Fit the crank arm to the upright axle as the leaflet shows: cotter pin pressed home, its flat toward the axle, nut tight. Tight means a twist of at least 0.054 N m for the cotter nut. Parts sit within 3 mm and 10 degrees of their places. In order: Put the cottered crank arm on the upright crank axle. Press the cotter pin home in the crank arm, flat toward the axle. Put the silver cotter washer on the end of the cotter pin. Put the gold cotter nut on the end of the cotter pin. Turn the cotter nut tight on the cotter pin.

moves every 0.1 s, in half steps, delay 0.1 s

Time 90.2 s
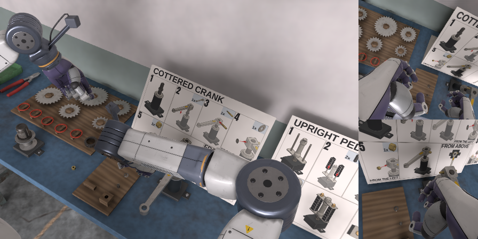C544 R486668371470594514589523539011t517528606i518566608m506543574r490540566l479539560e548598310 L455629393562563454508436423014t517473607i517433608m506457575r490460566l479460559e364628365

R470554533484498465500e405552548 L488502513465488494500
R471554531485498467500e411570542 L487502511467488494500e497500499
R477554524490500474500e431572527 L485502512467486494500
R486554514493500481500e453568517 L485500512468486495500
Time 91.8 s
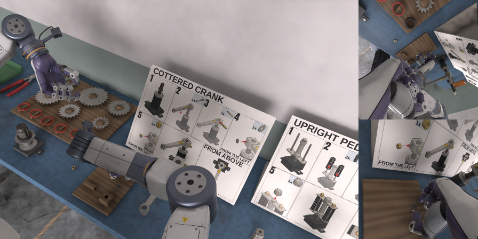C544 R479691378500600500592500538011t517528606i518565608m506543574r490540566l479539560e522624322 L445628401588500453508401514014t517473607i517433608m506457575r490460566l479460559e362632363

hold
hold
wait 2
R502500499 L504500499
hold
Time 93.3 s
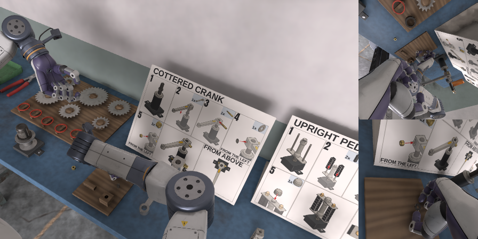C544 R479694379500600500592500538011t517528606i518565608m506543574r490540566l479539560e521628322 L446628402589499453507401515014t517473607i517433608m506457575r490460566l479460559e363633363

hold
R500504500
Ri499501500
Rt500505500i500496501
hold
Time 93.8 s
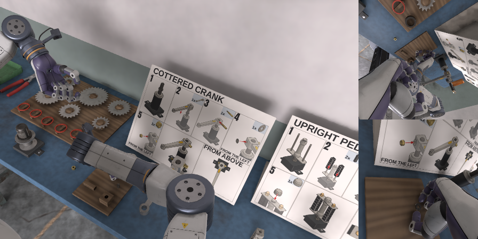C544 R479694379500600500592500538011t517528606i518565607m506543574r490540566l479539560e521630322 L446628401588499453507401515014t517473607i517433608m506457575r490460566l479460559e363633363

hold
Ri500495500
Rt500501500
Rt500502500i500496500
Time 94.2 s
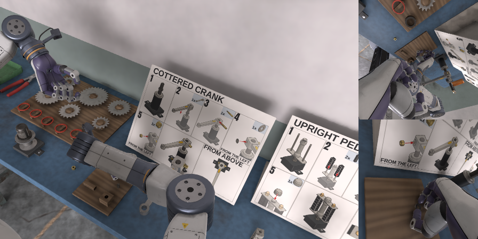C544 R479694379500600500592500538004t517533606i518561607m506543574r490540566l479539560e521630322 L446628401588499453507401515014t517473607i517433608m506457575r490460566l479460559e363633363

hold
Rt500500499m500500499
Rt501503498i501496498m500500497r500500497l500500498
Rt501505497i501494497
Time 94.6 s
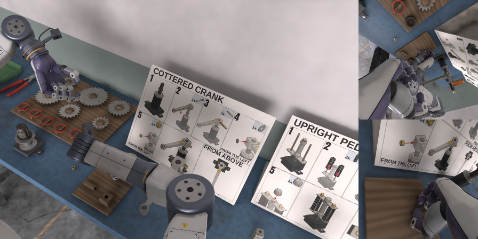C544 R479694379500600500592500538003t517534606i518559608m506543574r490540566l479539560e521630322 L446628401588499453507401515014t517473607i517433608m506457575r490460566l479460559e363633363

Rm500500497r500500497l501500497
R497498499i501494498m500500497r500500497
R497492499m500500497r500500497l501501498e499506498
R498484501m500500497r500500497l500500498e501508497
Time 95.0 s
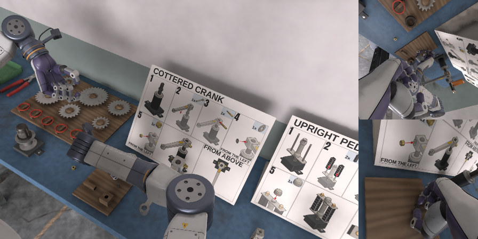C544 R479694379500600500592500538003t518533606i518559607m506544570r490540562l479539557e521630322 L446628401588499453507401515014t517473607i517433608m506457575r490460566l479460559e363633363

R501480502t500505498i501495498m500500497r500500497l500500498e502506499
R500474500t500503499i500497499m500500497l500500498e504498500
R501456502t500502499m500501498r500501498l500501498
R505446502501500504500r499502499e515468500
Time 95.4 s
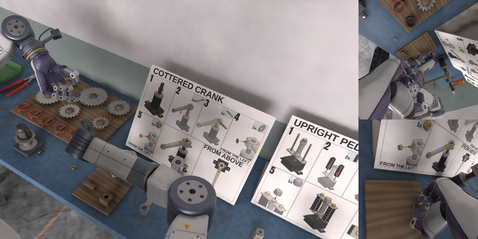C544 R479690379500600500592500538003t517533606i518559608m506544566r490540559l479540554e522631321 L446628401589499453507401515014t517473607i517433608m506457575r490460566l479460559e362633363

R512444502505500513500m500500501r499502500l500501500e533462498
R518446502511502522500l500500501
R527448502514502529500
R531448503516502535500
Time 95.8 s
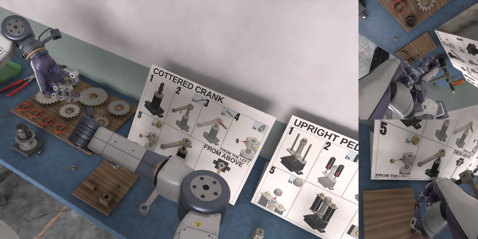C544 R480679379491600504592506538003t517533606i518559608m506544566r490542558l478541553e529625321 L446628401589499453507401515014t517473607i517433608m506457575r490460566l479460559e362633363

R531452503515502537500i501497498r500500501
R529452502517502536500
R528454500516502535500
R528456500516502535500e566508459
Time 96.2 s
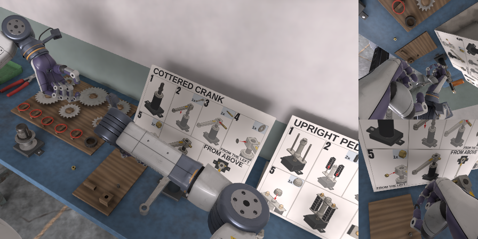C544 R486668380467593516589525539003t518533606i519558608m506544566r490542559l478541554e545625314 L446627401589499453507401515014t517473607i517433608m506457575r490460566l479460559e362633363

R525460499516500535500e560518457
R521464498516500535500e550534459
R518470497515502533500
R516474498515502533500 L522504489494500502500
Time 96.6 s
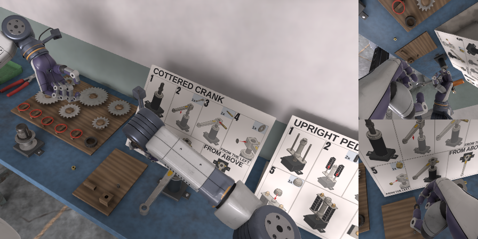C544 R490658380445579526580542542003t518533606i519558608m506544566r490542559l478541554e558629305 L446628401589499453507401515014t517473607i517433608m506457575r490460566l479460559e362633363

R516476496515502533500 L559512470484500508500
R514480492515502533500 L587520455477500511500
R513480490515500533500 L599524450477500511500
R510482492515500533500 L597526451477500513500
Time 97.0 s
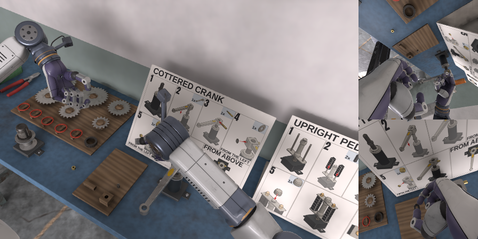C544 R493652380429560535570555546003t518533606i519558608m506544566r490542559l478541554e565637297 L456630396589499454512404525014t517473607i517433608m506457575r490460566l479460559e367635365

R508482493515502533500 L594526450475500514500
R508482493515502533500 L593524448475500512500
R510480492515502533500e517532457 L595524447477500511500
R510480492515502533500 L584520456480500510500
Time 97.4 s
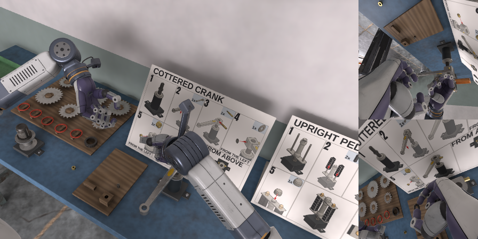C544 R494647378417538541555565552003t518533606i519558608m506544566r490542559l478541554e570645287 L477635385589499454521411541014t517473607i517433608m506457575r490460566l479460559e379640369

R508480493515500533500m500500499r500500499 L562514467486500508500
R506482493515500533500t500503498l500500499 L541508478493500503500
R506482493515502533500 L526504485
R504486494512502525500t500504498i500496498r500500499 L519502488
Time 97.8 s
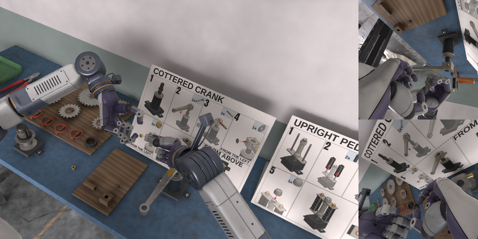C544 R496642377411512545540570559003t518533606i519558608m506544566r490542559l478541554e572652279 L491638378589499454526418551014t517473607i517433608m506457575r490460566l479460559e389642371

Rm500501499 L517498489500500500500
R502498499501500504500i501495498r500501499l501501499 L514498492
R500500500t500503499i501496498
Rm500500501l501500500
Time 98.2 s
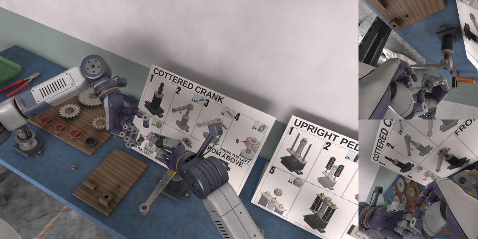C544 R496640376411500546532571563003t517533606i518559608m506545565r490542558l478541553e572656275 L495638375589499454526418551014t517473607i517433608m506457575r490460566l479460559e391643372

Rr500499501l500499501
hold
Rm500499501
L502500499
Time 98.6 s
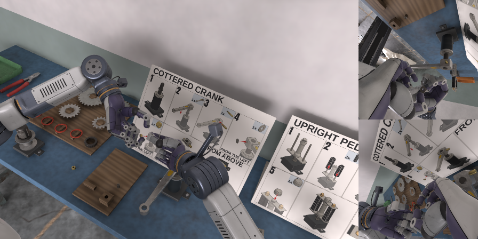C544 R496640376411499546532571563003t517533607i519558608m506545566r490542559l478540553e572656275 L495638375589499454526418551014t517473607i517433608m506457575r490460566l479460559e391643372

L508498499501500504500
L516498496
L516498496501500504500
L509500496
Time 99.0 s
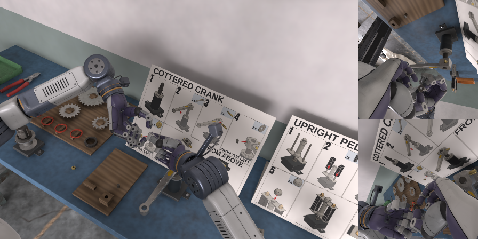C544 R496640376411499546532571563003t517533607i519558608m506544566r490542559l478540553e572656275 L497638375589501454527418550014t517473607i517433608m506457575r490460566l479460559e393642372

L504500499
hold
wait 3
L502502499
L503502497498498501500
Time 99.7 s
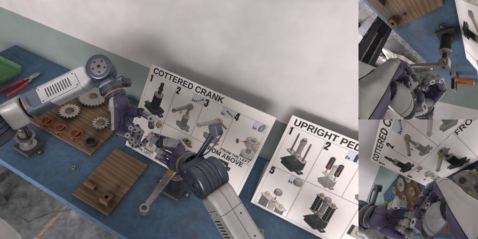C544 R496640376411499546532571563003t517533607i519558608m506544566r490542559l478540553e572656275 L498638375589502454528418550014t517473607i517433608m506457575r490460566l479460559e394642373

L505502496
hold
hold
Lt501495500i501505500
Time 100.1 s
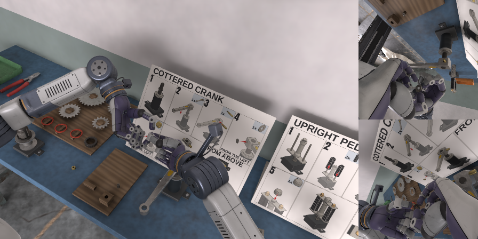C544 R496640376411499546532571563003t517533607i519558608m506544566r490542559l478540553e572656275 L499639374589502454528418551014t517473607i517433608m506457575r490460566l479460559e394642372

hold
Li500505500
Li500505500
Lt500499500i501505500
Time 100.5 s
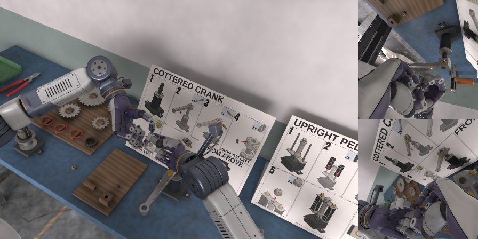C544 R496640376411499546532571563003t517533607i519558608m506544566r490542559l478540553e572656275 L499639374589502454528418551006t518469607i518438608m506457575r490460566l479460559e394642372

Lt500498500i501505500
Lt500497500i501505500
Lt500500499i500501499
Lt500498497i500503497m500500498r500500498l500500499
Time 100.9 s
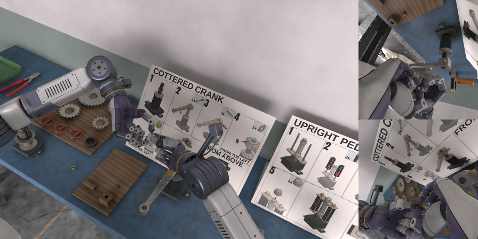C544 R496640376411499546532571563003t517533607i519558607m506544566r490542559l478540553e572656275 L499639374589502454528418551003t518467607i519442609m506457575r490460566l479460559e394642372

Lt500497497i500503497m500500497r500500497l500500497
Lt501495498i501505498m500500497r500500497
Lt500495498m500500497r500500497l500500498
Lt500495497i501506497m500500497r500500497l500500498
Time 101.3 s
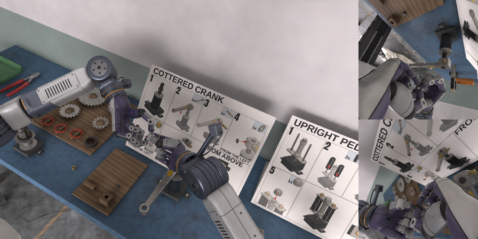C544 R496640376411500546532571563003t517533607i519558607m506544566r490542559l478540553e572656275 L499639374589502454528418551002t518467606i519442608m506457571r490460563l479460556e394642372

Lt500494497m500500497r500500497l501499498
Lm500500497r500500497l501499498
hold
Li501506497m500500497r500499497l500500498
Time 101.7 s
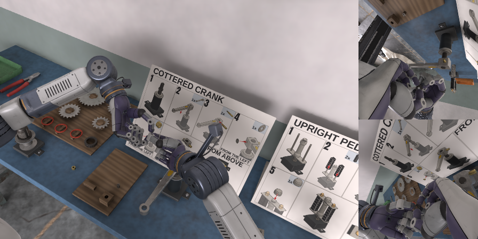C544 R496640376411499546532571563003t517533607i519558607m506544566r490542559l478540553e572656275 L499639374589502454528418551002t518467607i518443608m506456568r490460560l479459554e394642372

hold
Lm500500497l500500498
Ri500498499r500500501
Rt500501500i500499500r500500501 Lm500499498r499499499l500499499
Rt500499500i500501500r500500499
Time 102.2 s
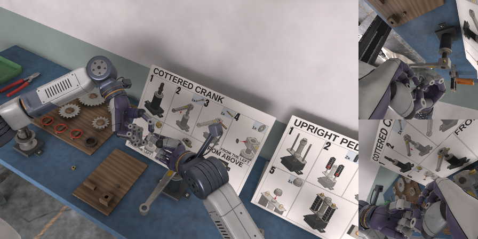C544 R496640376411499546532571563003t517533607i519558607m506544566r490541559l478540553e572656275 L499639374589502454528418551002t518467607i518443608m507456564r490459557l479459552e394642372

Rt500496501i500503500r500500499
Rt500494502i500506500 Lr500498499
Rt500494500i499508500m500500504r500499503l500499502
Rm500500505r500499504l501498503
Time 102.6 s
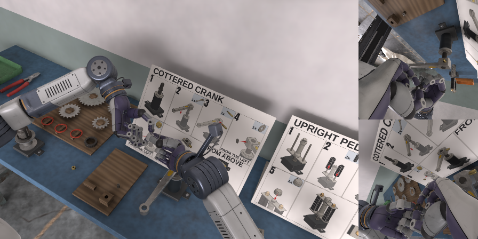C544 R496640376411499546532571563008t517529608i519561607m506544566r490541558l478540553e572656275 L499639374589502454528418551003t518467607i518443608m507455563r490458556l478459551e394642372

Rt500499498m500500506r500499504l501498503
Rr500500504l501499502
Rr500500502l500500502
R505500496t499497500i499503500m500500501r500500502
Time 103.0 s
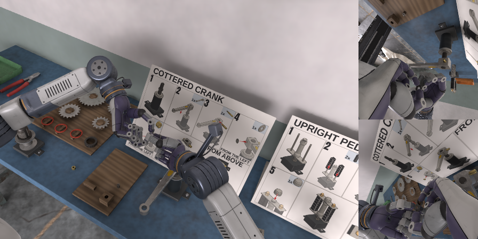C544 R496640376411499546532571563014t517526606i518567607m506543573r490540563l479538557e572656275 L499639374589502454528418551003t518467607i518443608m507455563r490457556l478458551e394642372

R530502473493500503500r500500502
R555504448486500508500l500500501 L501506502502500499500
R555506431477500511500t500499500i500501500e541478430 L497538510505502496500
R540508428470500516500l500501501 L497574520510504492500
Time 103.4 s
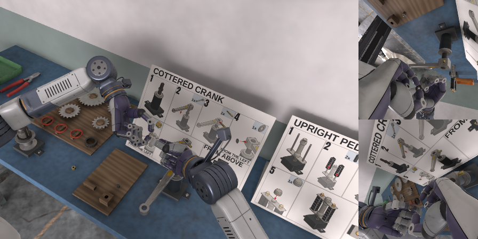C544 R502640371411500546530575559018t517524606i517570608m506543574r490540566l479538558e576655269 L499639374589502454527418550003t518467607i518443608m507455563r490457556l478458551e394642372

R530516434466498518500 L508596527515504488500
R526528440466498518500 L527596524518504486500e515532490
R523540450466498518500 L546576508515504490500
R520548458464500518500 L553548492510502494500
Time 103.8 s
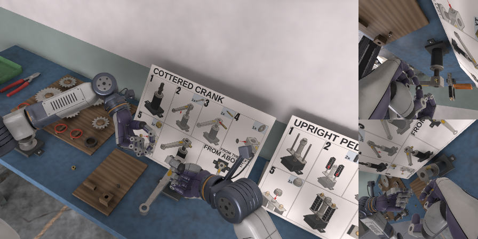C544 R509644357411500546520589540018t517523606i517570608m506543574r490540566l478539559e582652255 L501656379588499452522412542003t518467607i518443608m507455563r490457556l478458551e395649370

R514558469464500518500 L540522486
R508562477466500518500 L520508490
R496558484469498514500 L510500494
R484550493473498513500 L509498494
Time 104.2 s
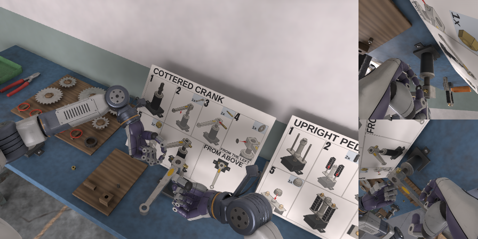C544 R513656349412499547507598516018t517523606i517570608m506543574r490540566l478539559e582653249 L509663377587499451520409537003t518467607i518443608m507455563r490457556l478458551e401652369

R469530508484498508500
R458512519494500502500
R462500519
R473498513
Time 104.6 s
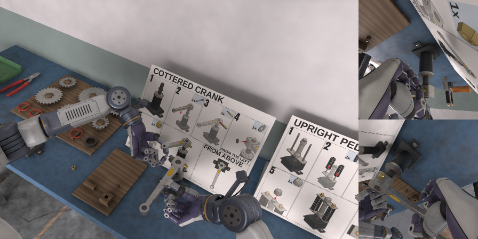C544 R507663350411499546501600503018t517523606i517570608m506543574r490540566l478539559e580657253 L510663376587499451520409537003t518467607i518443608m507455563r490457556l478458551e401652369

hold
hold
R500500500
Rt501505500i501495500
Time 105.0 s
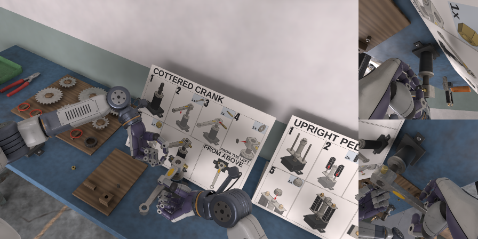C544 R504662352411500546501600503018t517523606i517570608m506543574r490540566l478539559e579657256 L510663376587499451520409537003t518467607i518443608m507455563r490457556l478458551e401652369

hold
Ri500495500
Rt500502500i500495500
Ri500495500
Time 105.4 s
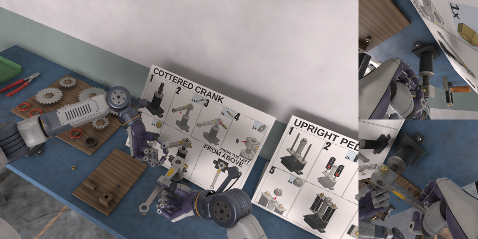C544 R503662352411500546501600503012t518528606i518565608m506543574r490540566l478539559e579657256 L510663376587499451520409537003t518467607i518443608m507455563r490457556l478458551e401652369

Rt500502500i501495500
Rt500503500i501495500
Rt500504500i500499500
Rt500504500i500501500
